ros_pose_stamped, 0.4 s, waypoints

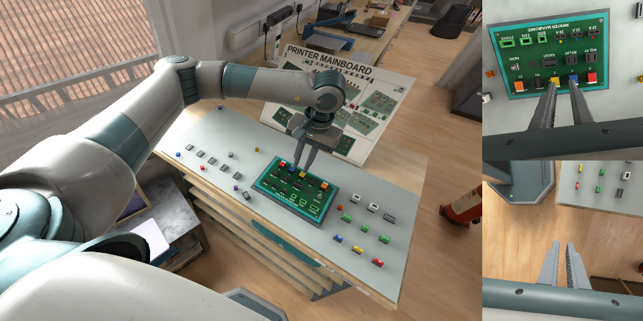R 343 -341 1087, 0 0 -100, 99 -16 0, 13. L 561 44 912, 1 0 -100, 14 99 0, 23. Base. Camera 123 31 1425, 56 28 -78, 45 -90 0
right_pose: {position: {x: 0.3433, y: -0.3410, z: 1.0874}, orientation: {x: -0.761, y: -0.649, z: 0.002, w: 0.001}}
right_gripper: {position: 0.0130}
left_pose: {position: {x: 0.5607, y: 0.0437, z: 0.9116}, orientation: {x: 0.070, y: 0.998, z: 0.000, w: 0.003}}
left_gripper: {position: 0.0227}
base: {forward: 0.0000, left: 0.0000, turn_left: 0.000}

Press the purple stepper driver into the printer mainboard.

right_pose: {position: {x: 0.3435, y: -0.3401, z: 1.0875}, orientation: {x: -0.761, y: -0.649, z: 0.002, w: 0.000}}
left_pose: {position: {x: 0.6333, y: 0.1949, z: 0.9155}, orientation: {x: -0.056, y: 0.998, z: -0.001, w: 0.001}}
